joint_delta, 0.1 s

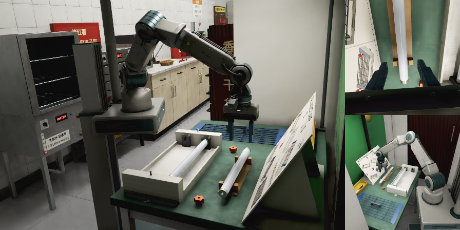R joints 67 53 42 85 -40 57 -84, 500 -389 106, 0 0 -100, -94 35 0, 56. Torso joints 571. Base. Camera 360 -1363 485, -9 96 -28, 99 8 -7

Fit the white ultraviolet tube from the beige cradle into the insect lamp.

R496502497499497498503500 B500500500
